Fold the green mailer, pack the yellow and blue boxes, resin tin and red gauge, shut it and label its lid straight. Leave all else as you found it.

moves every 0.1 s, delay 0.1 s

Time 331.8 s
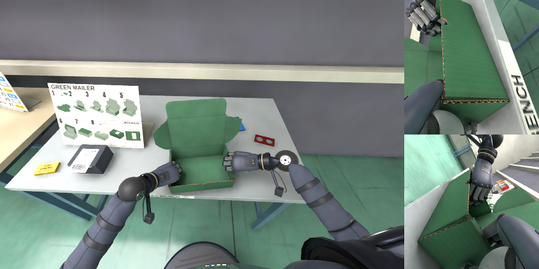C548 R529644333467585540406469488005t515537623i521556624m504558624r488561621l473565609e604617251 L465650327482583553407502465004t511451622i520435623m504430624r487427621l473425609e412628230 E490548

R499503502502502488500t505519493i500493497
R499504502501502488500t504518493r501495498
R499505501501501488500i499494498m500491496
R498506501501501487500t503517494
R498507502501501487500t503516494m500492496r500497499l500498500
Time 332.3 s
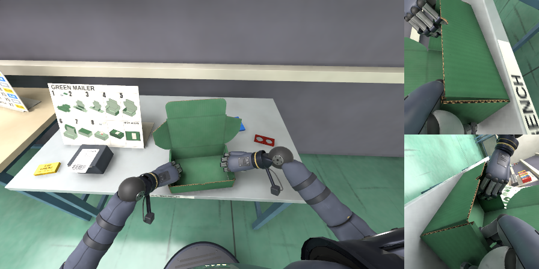C548 R529644333486589544401491488004t515537623i521556624m504557623r488558620l473560608e605616257 L465651327481583553407502465004t511451622i520435623m504430624r487427621l473425609e411628230 E490548

R499507502501501489500t503517494i500492497m501491496
R499508502500501492500l500501501
R499508502499500494500
R500508501
Rm500493497l500499500
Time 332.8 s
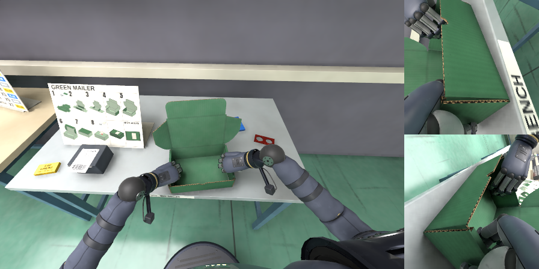C548 R528645333501589546401507489004t516536623i521556624m505555622r488556620l473559609e603617261 L465651328481583553407502464004t511451622i520435623m504430624r487427621l473425609e411628230 E490548

Rm500492497r500501501
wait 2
R500505502 L498505499499500501500t508473485i500511497m500505498r500504500l500501500
R499502503 L499500498500500500500t508475487i500510498m500505499r500503500
R499501504 L500498500t507477488i500510498
R499500506 L500497504t507478489i500510498m500504499r500504499l499501500
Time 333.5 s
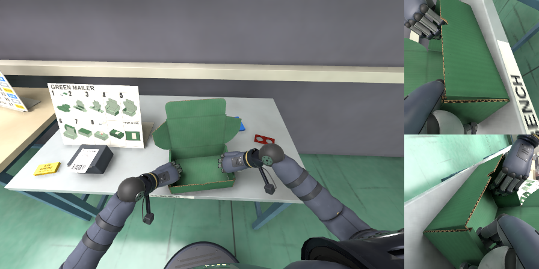C548 R528644333501589545401507489004t516536624i521556624m505555622r488557621l473558609e603616261 L465650326481583553406502465005t512451622i521434624m504430624r487426622l473425609e411628229 E490548

R499500511 L499497510t506479489i500509498e503500508
R498500515t502519493m500492496r500499500l500499500 L498498515e504500511
R498500518 L498499518
R498500520 L497500520t505479490r500503500l500501500
R498501518 L498501518
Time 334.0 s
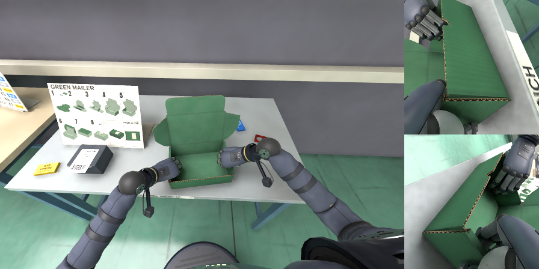C548 R528644340501590545401507489004t516536624i521556624m504555623r488556621l473558609e600617267 L464649333481583553406501465005t512452623i521434624m504430624r487427621l473425609e413628236 E490548

R498501515e490503509 L498501515
R499502511 L499501511
R499503507 L499503507
R499504503 L500503503
R500505501 L500503501
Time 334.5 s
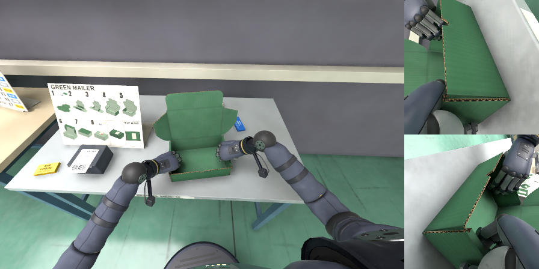C548 R527645347501589545401507489004t516536624i521556624m504555622r488556621l473557609e597618271 L464650340482583553406502465005t512452623i521434624m504430624r487427622l473425609e413628241 E490548

R500505501t501519493r500499500 L500503500500500500500
hold
hold
R500503501t500510497i500496499m500496498 L500501500t502490496i500504499m500502500r500502500
R500501501t501500500i500500501m500499500r500501500 L501498500t500499500i500500501m500501500r500500501l501500500
R500495499t500499500i500502500m500501500r500502500l500502500 L502490498t500501500i500498500m500498500r500498500l500498500
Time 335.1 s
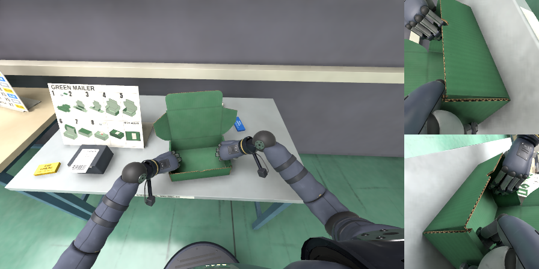C548 R527645347501589545401507489005t515536624i521556624m504555622r488556621l473557609e597618271 L464650340482583553406502465006t511453623i521434624m504430625r487427622l473425609e413628241 E490548

R500486496t500498500i500503500m500503500r500503500l500503500 L503481496t500502500i500497500m500497500r500497500l500497500
R500472493t500497500i500504500m500504500r500504500l500505500 L504468492t500503500i500496500m500496500r500496499l499495500
R502462490t500492499i500509500m500509501r500510500l500508500 L504458489t501513500i500492500m500492500r500493500l500492500e501498509
R512465490499501500500t500482499i500517501m500518502r500516501l499514501 L498456488500499499500t503529500i500484501m500484501r500486500l500489500e499498510
R523474491498503501500t500477500i500524501m500523502r500519501l499523501 L491461488499497499500t503536500i500477501m500479501r500481500l500485497e495496508
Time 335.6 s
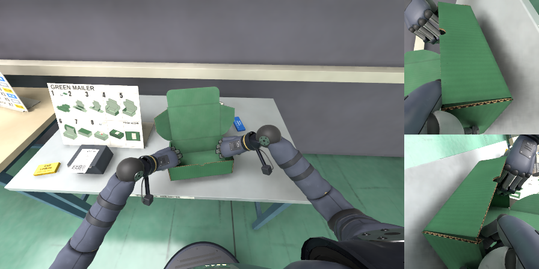C548 R528632343501589545401507489021t516528624i521564624m504563623r488565621l473565609e601614273 L465634336482583553406502465024t512463624i521426625m504422625r487420622l473417609e413627244 E490548

R533482493497504501500i500519501m500519502r500514501l499520500 L476472491497492497500t502529500i500481500m500481500r500483499l500487496e490495501
R539488495496504501500m500511501r500513500l501512499 L463482495497488495500t501515500i500491499m500491499r500492499l499492497e487495493
R542491496496504501500t499497500l501505499 L455489496496486494500i500500499m500500499r500500499l499497499e485496488
R543491496496505501500 L452491497496485494500i500504500m500504500r500504500l500502501e485495488
R543491496496505500500m500501500e519487481 L451491498496484494500m500506500r500506500l500504502e485495488
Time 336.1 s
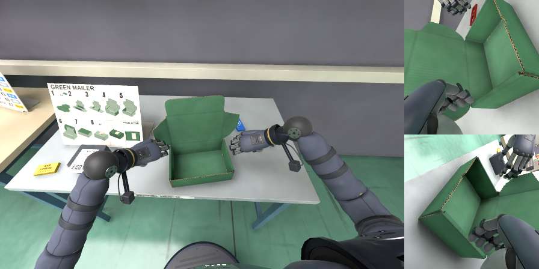C548 R547623339502592539400504496064t515507624i521586626m504586626r488587622l473589609e614606265 L448622332479587545415507447076t515497624i521407625m504403625r487403621l472402606e405624240 E490548

R543492496496505500500 L451491498496484494500m500505500l500505502e486494490
R542493496496505501500 L451491497496485494500m500503500r500503500l500503501e487494491
R542493497496505501500 L451491497496485494500e488494493
R543496497496504500500 L451491498496484495500e489494495
R544499497496504500500 L451493498496484495500e489493496
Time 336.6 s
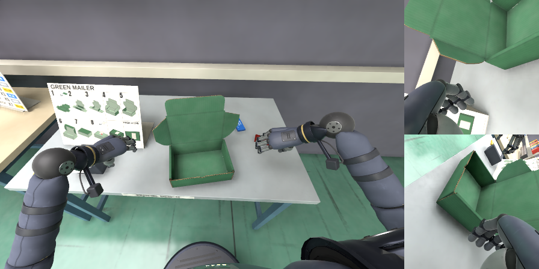C548 R571619337503595532400502505064t515507624i521586626m504586626r488587622l473589609e620600255 L421617330479592532435512425073t515497624i521409625m504409625r487408621l473407608e398621236 E490548

R544502497496505500500 L451495499496485494500l500501501e490493497
R543503497497505500500 L450498500496486494500e490494498
R543503498497505500500 L450500500497486495500l500500501e491494499
R544504498496505500500 L449502500497486495500e491494500
R544504498496504501500 L450502500496486495500e491492502
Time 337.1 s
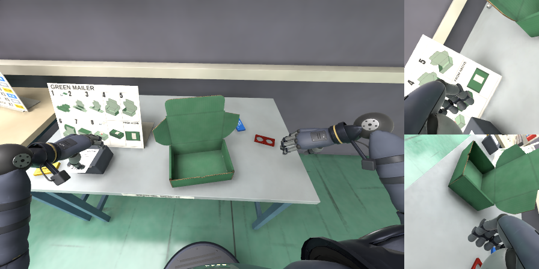C548 R597620335505597525401501514064t515507624i521586626m504586626r488587622l473589609e623598249 L391616329483597519462512408073t515497624i521409625m504409625r487408621l473408608e393617235 E490548

R544504497496504501500 L450501500496486495500
R544503497496505500500 L450501500497486495500
R544503497496505500500 L450502500497486495500
R544503498496505500500 L450501500497486495500
R544504498496504500500 L450502500497486495500
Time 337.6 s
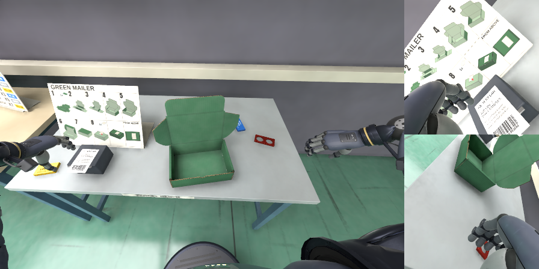C548 R619622333504598519402500522064t515507624i521586626m504586626r488587622l473589609e625593250 L366617329489599510486508401073t515497624i521409625m504409625r487408621l473409609e387611238 E490548

R544503498497504500500 L451503500497486495500
R542503498497505500500 L452505502497487495500
R534502498497504500500 L454512506497489497500
R524502498498502500500 L457520510498492498500
R512501499499501499500 L459525513498493498500
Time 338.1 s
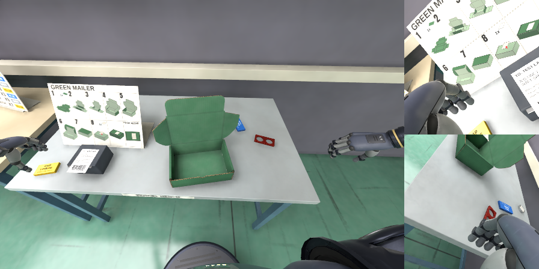C548 R640624332504599513404500529064t515507624i521586626m504586626r488587622l473589609e628587254 L340622330497600502510502401073t515497624i521409625m504409625r487408621l473409609e381603246 E490548

L462525514499494498500
R500500500 L469521511499496499500
L478516508499497500500
L489509505
hold
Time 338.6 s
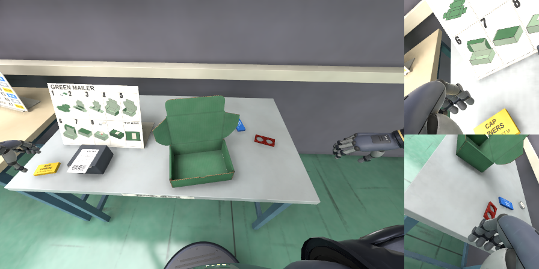C548 R643624331505599512405501530064t515507624i521586626m504586626r488587622l473589609e628586254 L324633336501600499519499402073t515497624i521409625m504409625r487408621l473409609e379595256 E490548

hold
hold
hold
hold
R500500499 L501500501
hold
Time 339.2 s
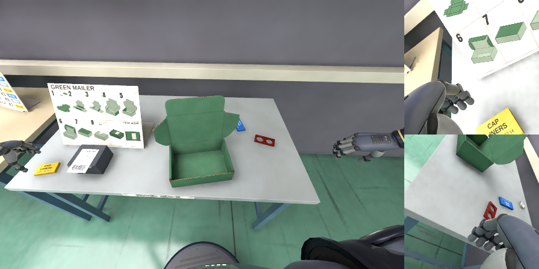C548 R643624331505599512405501530064t515507624i521586626m504586626r488587622l473589609e628587254 L324633336500600500518500402073t515497624i521409625m504409625r487408621l473409609e379595256 E490548

R500499499
hold
hold
hold
L503508501500499500500
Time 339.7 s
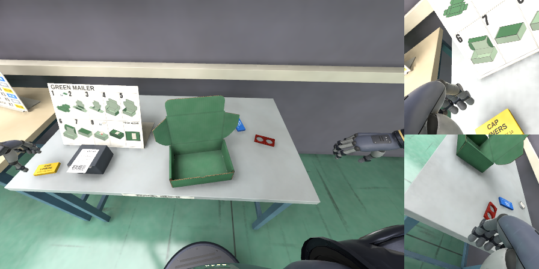C548 R643624331505599512405501530064t515507624i521586626m504586626r488587622l473589609e628587254 L324633336500600500518500402073t515497624i521409625m504409625r487408621l473409609e380595256 E490548

L505516503
L503522502
L500524501
L500523500
L500521500
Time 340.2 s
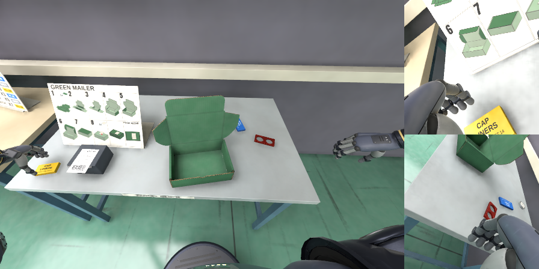C548 R643624331505599512405501530064t515507624i521586626m504586626r488587622l473589609e628587254 L325644337500600500519500402073t515497624i521409625m504409625r487408621l473409609e382598257 E490548

L500518500
L500514500
L500510500
L501507500
hold
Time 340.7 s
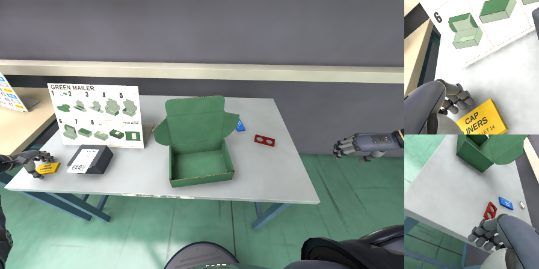C548 R643624331505599512405501530064t515507624i521586626m504586626r488587622l473589609e628587254 L325651337500600500519500402073t515497624i521409625m504409625r487408621l473409609e383599258 E490548

L500502500
hold
hold
Lt500496500i500504500m500505500r500505500l500504501
Lt500495500i500505500l500505501
Lt500495500i500505500m500505500r500505500l499503500
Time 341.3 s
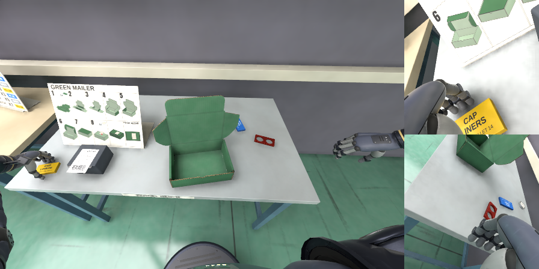C548 R643624331505599512405501530064t515507624i521586626m504586626r488587622l473589609e628587254 L325652337500600500519500402068t515495624i521411625m504411625r487411621l473413610e383599258 E490548

Lt500496500i500505500m500505500r500505500l499499499
Lt500496500i500505500m500505500r500505500l499497498
Lt500496500i500505500m500505500r500505500l499497498
Lt500496500i500505500m500505500r500505500l499492498
Lt500496500i500505500m500504500r500505500
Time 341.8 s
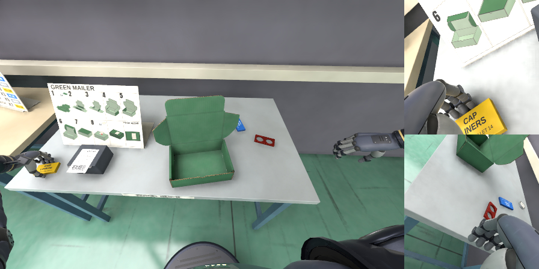C548 R643624331505599512405501530064t515507624i521586626m504586626r488587622l473589609e628587254 L325652337500600500519500402054t515488624i521419625m504419625r487419621l474417611e383599258 E490548

Lt500496500i500505500m500504500r500505500
Lt500496500i500505500m500504500r500505500
Lt500501500i500499500m500504500r500505500
Li500499500m500504500r500499500
Lt500496500i500502500m500499501r501500500
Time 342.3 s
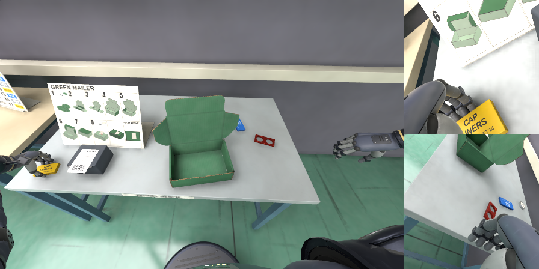C548 R643624331505599512405501530064t515507624i521586626m504586626r488587622l473589609e628587254 L325652337500600500519500402048t515487625i521423625m504424625r487425622l472409609e383599258 E490548

Lt500488499i500506499m500499500r500501500
L500500500t501483498i500508499m500501500l500501500
L500498500i500508499m500503499
L500489500t500485498i500509499m500505499r500503499
L500478499l500502501
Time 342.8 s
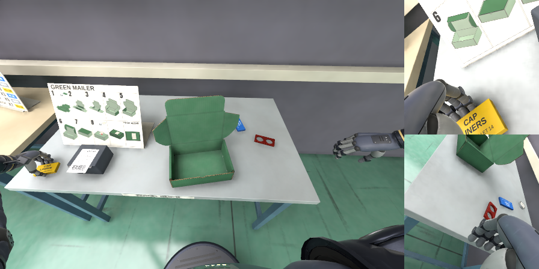C548 R643624331505599512405501530064t515507624i521586626m504586626r488587622l473589609e628587254 L326650337500600500519500402045t516484624i521424625m504424625r487424622l473411609e383599257 E490548

L505465497
L511457494r500502500l500501500
L518455490e499508484
L525459488l500498499
L533468490
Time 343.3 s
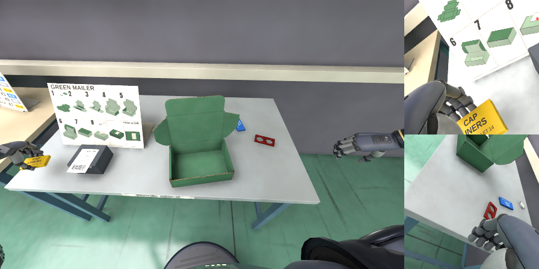C548 R643624331505599512405501530064t515507624i521586626m504586626r488587622l473589609e628586254 L333628334500600500519500402045t515485625i521425626m504424625r487425622l473415610e382602250 E490548

L539478492
L546489495500501499500
L550495498
L551498498
L551498498499501499500
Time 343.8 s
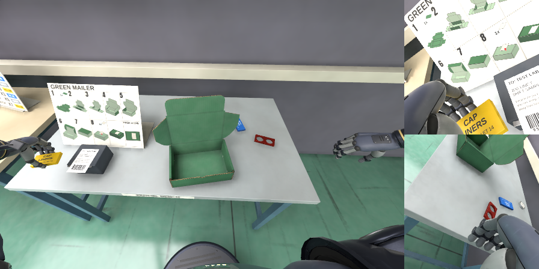C548 R643623331505599512405501530064t515507624i521586626m504586626r488587622l473589609e628586254 L358622331500600500519500402045t515485625i521425626m504424625r487425622l473414610e387611243 E490548

L551498498499502499500
L548498499
L530499500e512509501
hold
L500500500
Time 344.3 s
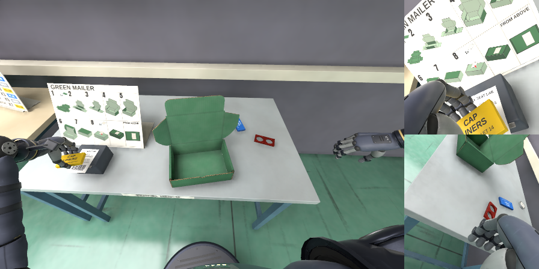C548 R642624331505599512405501530064t515507624i521586626m504586626r488587622l473589609e628587254 L376621330500600500517500401045t515485625i521425626m504424625r487425622l473414610e393616242 E490548

R499500500
hold
hold
L511500499
L524501498
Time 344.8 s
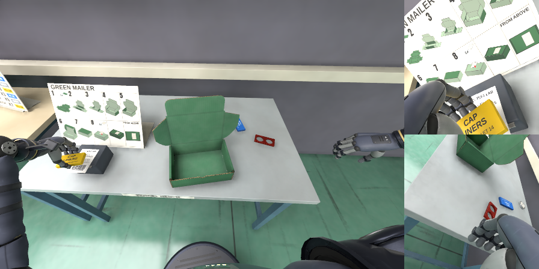C548 R642624331505599512405501530064t515507624i521586626m504586626r488587622l473589609e628587254 L378621330500600500517499401045t515485625i521425626m504424625r487425622l473414610e394616242 E490548

L537501497500501500500t499485498r501502500
L546501497
L550501495500501500500
L550501495
L550502496500501500500
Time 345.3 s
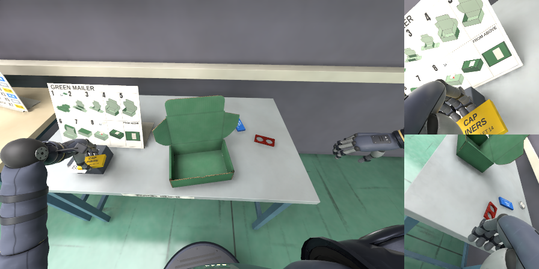C548 R642624331505599512405501530064t515507624i521586626m504586626r488587622l473589609e628587254 L402622328500600500516500401045t514485625i521425626m504424625r488424622l473414610e402622241 E490548

L550502497
L550502496500502499500
L550501496
L550502497
L550502499
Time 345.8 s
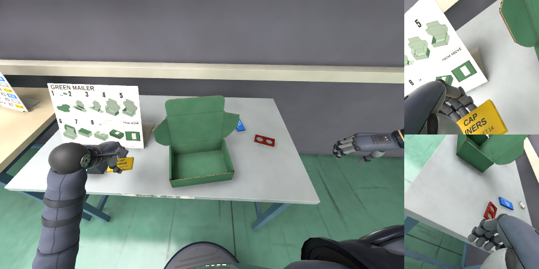C548 R642624331505599512405501530064t515507624i521586626m504586626r488587622l473589609e628587254 L430623326500600500514500401045t514485625i521425626m504424625r488424622l473413610e413627244 E490548

L550502502500501500500
L550502504
L550503505e515499519
L549504506e501493525
L548505510e497488530
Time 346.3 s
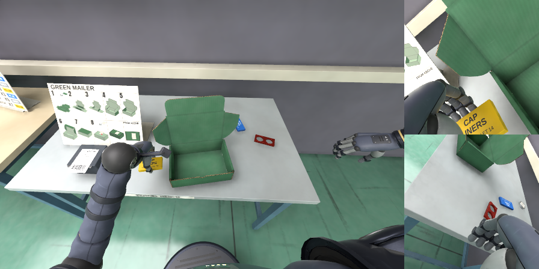C548 R642624331505599512405501530064t515507624i521586626m504586626r488587622l473589609e628586254 L460624328500600500513500401045t514485625i521425626m504424625r488424622l473413610e422627254 E490548

L547505513e500485534
L546505516e503482536
L544507518t501485498i499508499e506481535
L536514518e512488523
L528523515e515499508
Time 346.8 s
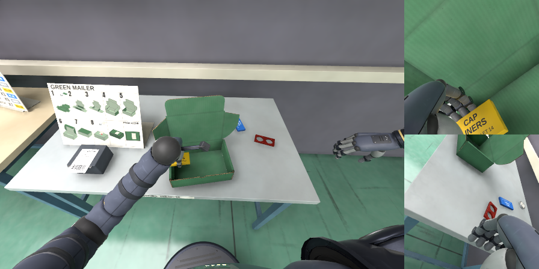C548 R642624331505599512405501530064t515507624i521586626m504586626r488587622l473589609e628587254 L481629336500600500513500401045t515484625i521425626m504424625r488424622l473413610e425619271 E490548

L516534509e509506495
L506542505
L501539502
L499528500
L499515499
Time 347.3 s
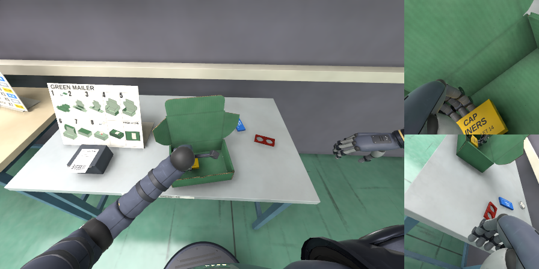C548 R642624331505599512405501530064t515507624i521586626m504586626r488587622l473589609e628587254 L486647339500600500513500401045t515484625i521425626m504424625r488425622l473413610e427622267 E490548

hold
L500500500
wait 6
L500501499
L500503499
L500504500
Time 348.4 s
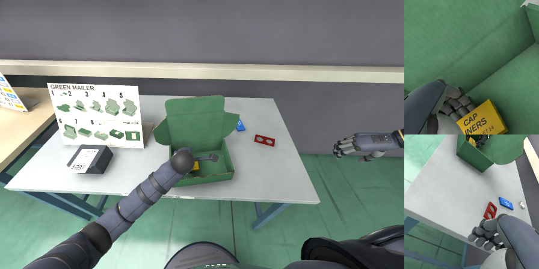C548 R642624331505599512405501530064t515507624i521586626m504586626r488587622l473589609e628587254 L486649339500600500513500401045t515484625i521425626m504424625r488425622l473412610e427623266 E490548

L500504500
L500503500
hold
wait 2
L499501500
L499502500
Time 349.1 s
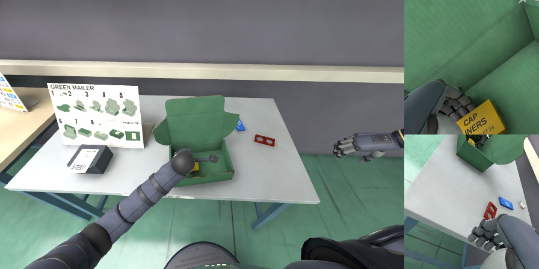C548 R642624331505599512405501530064t515507624i521586626m504586626r488587622l473589609e628587254 L486650339500600500513500401045t515484625i521425626m504424625r488425622l473412610e427623265 E490548

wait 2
Lt500493499i500504499m500502499r500501500l500499500
Lt500501500i500501500m500501500r500501500l500499500
L500501500t500501500i500498500m500498500r500498500
Lt500502500i500497500m500497500r500497500l500498499
Lt500503500i500495500m500495500r500495500l500496499
Lt500507500i500490500m500492500r500491500l500492497
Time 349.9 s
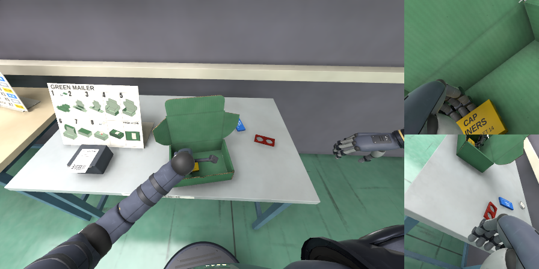C548 R642624331505599512405501530064t515507624i521586626m504586626r488587622l473589609e628587254 L486651339500600500513500401049t515487625i521423625m504422625r488422622l473412609e427623265 E490548

Lt500508500i500489500l499493497
Li500490500l499497499
Lt501500500l500501501
Lt500498500l500503502
Li500498500l500501500
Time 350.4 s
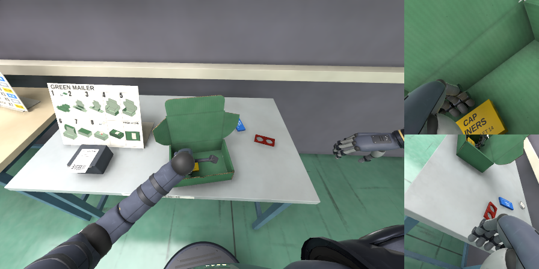C548 R642624331505599512405501530064t515507624i521586626m504586626r488587622l473589609e628587254 L486651339500600500513500401066t515494625i521411625m504416625r488414622l472406607e427623265 E490548

Lt500493500i500503500m500501500l500506502
Lt501488500i500507500m500503500l500504501
Lt501485499i500509500
Li500507500
L500496500t500498500i500503500m500499500
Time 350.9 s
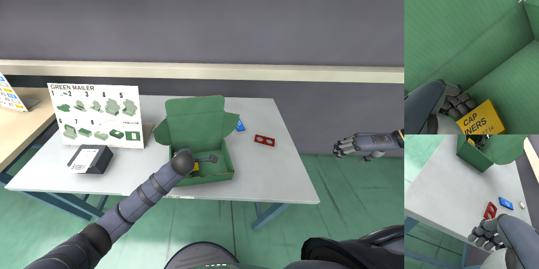C548 R642624331505599512405501530064t515507624i521586626m504586626r488587622l473589609e628587254 L486651339500600500513500401049t516482624i521418626m504418625r488414622l473416611e427623265 E490548

L500486500t499503500i500502500m500506500r499512500l499508499
L500473500t499505500i500501500m500505500
L500462499e502491516
L499457496e502489517
L497457492t500504500i500498500m500495500r500491500l500490499e502490515
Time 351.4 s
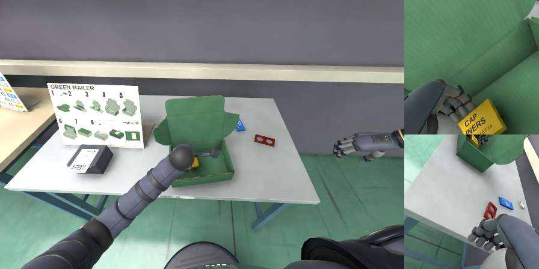C548 R642624331505599512405501530064t515507624i521586626m504586626r488587622l473589609e628586254 L486638339501600501513500401050t515486624i521419626m504422625r487426622l473424610e428620271 E490548

L495461485t500506500i500495500m500492500r500490500l501490500e499492511
L501511502i500496500r500490500e500502497
Ll500498500
L501514505l499498500
hold
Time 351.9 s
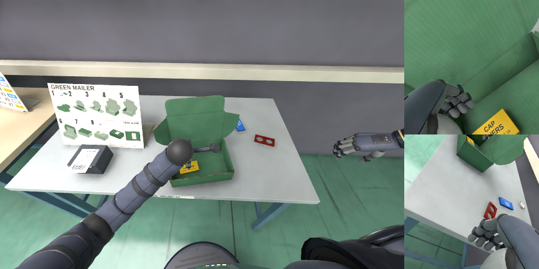C548 R642624331505599512405501530064t515507624i521586626m504586626r488587622l473589609e628587254 L485633338500600500513500401062t515491624i521415626m504415625r487414622l473414609e428619271 E490548

Ll500499500
L499495497
L496479491
L493464483e496492510
L490462474e485485515
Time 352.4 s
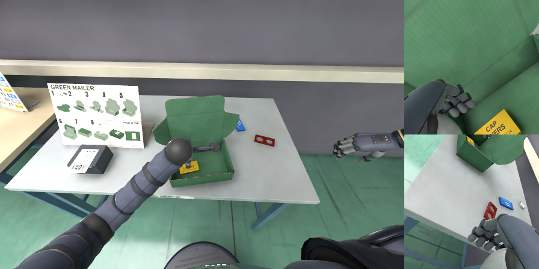C548 R642624331505599512405501530064t515507624i521586626m504586626r488587622l473589609e628587254 L484627335501600500513500401062t515492624i521415626m504415625r487414622l472412609e427618273 E490548

L489469472e478482516
L493484482e486487510
hold
L500500500
hold
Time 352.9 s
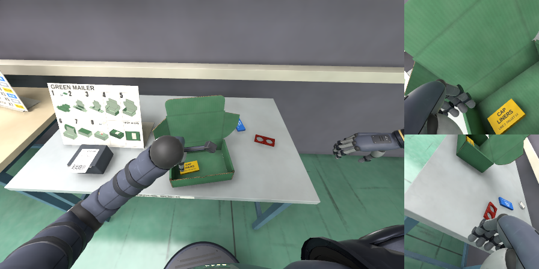C548 R642624331505599512405501530064t515507624i521586626m504586626r488587622l473589609e628587254 L481617326501600501513500401062t515492624i521415626m504415625r487414622l472412609e421613277 E490548

B500500502
B502500510
B506500524
R499499502 L498501501500499500500 B509500538
R498500503 B512501551
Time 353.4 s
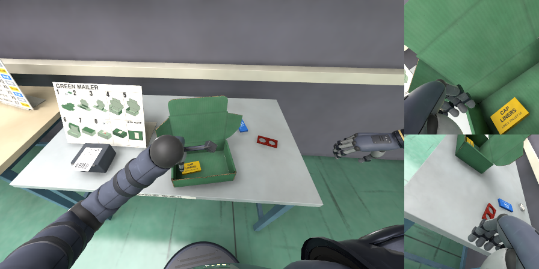C548 R642624331505599513405501530064t515507624i521586626m504586626r488587622l473589609e627587258 L481616326500600501513500401062t515492624i521415626m504415625r487414622l472412609e420613277 E490548

R498500502 B514501561
R498499501 L498500500 B516501568
B516501571
B516501573
R499500500 B516501570
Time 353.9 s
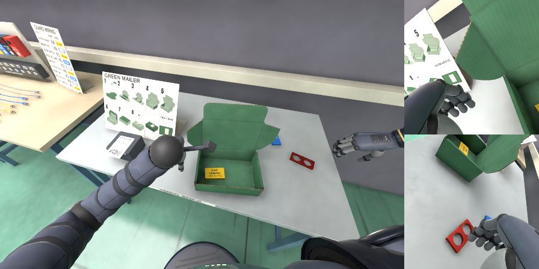C548 R642624331505599512405501530064t515507624i521586626m504586626r488587622l473589609e627586259 L480617326500600500514500401062t515492624i521415626m504415625r487414622l472412609e419613276 E490548

B515501565
B513501556
B511501545
R501499498 L501499499 B508500531
B504500516
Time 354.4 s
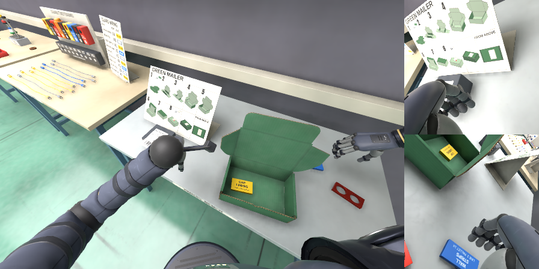C548 R642624331505599512405501530064t515507624i521586626m504586626r488587622l473589609e628586255 L481617326501600500514500401062t515492624i521415626m504415625r487414622l472412609e421613277 E490548

R502500497 L502499499
hold
hold
hold
hold
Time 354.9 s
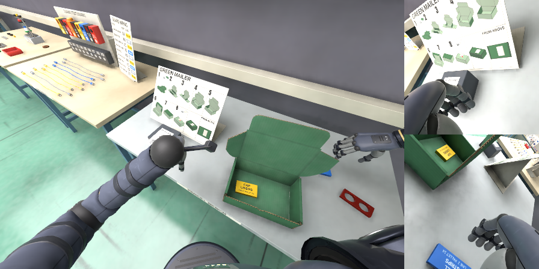C548 R642624331505599512405501530064t515507624i521586626m504586626r488587622l473589609e628587254 L481617326500600500514500401062t515492624i521415626m504415625r487414622l472412609e421613278 E490548

R498508504499500500500
R496518509498501501500
R493528514498501501500
R491536517497501502500
R492541516497502502500
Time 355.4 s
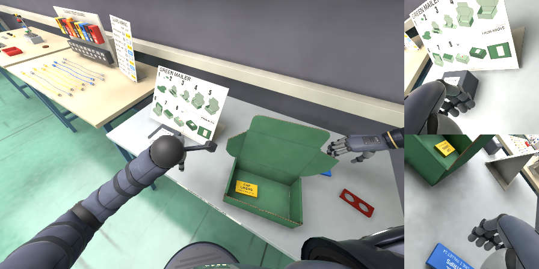C548 R640633335503600509405501531064t515507624i521586626m504586626r488587622l473589609e626589260 L481617326500600500514500401062t515492624i521415626m504415625r487414622l472412609e421613278 E490548

R495541512
R497535506
R499525502
R500513500
hold
